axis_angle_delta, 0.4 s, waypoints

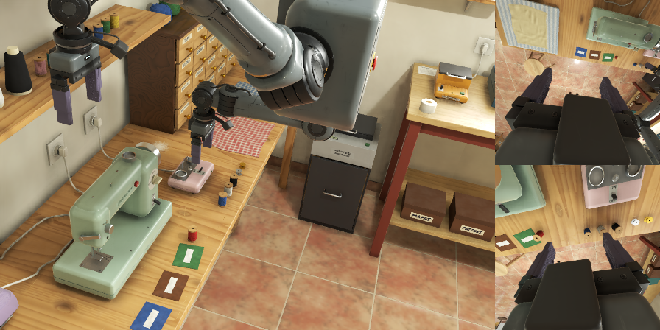R 377 -251 982, 0 0 -100, 0 -100 0, 94. L 436 309 1412, 0 0 -100, 0 -100 0, 94. Base. Camera -111 1107 1940, 19 -80 -57, -95 -30 9

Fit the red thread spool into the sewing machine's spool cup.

right position: -1.0 -1.0 0.0; rotation: -0.55 0.75 -0.37 0.1
left position: 0.0 0.0 0.0
base: 1.0 1.1 0.0
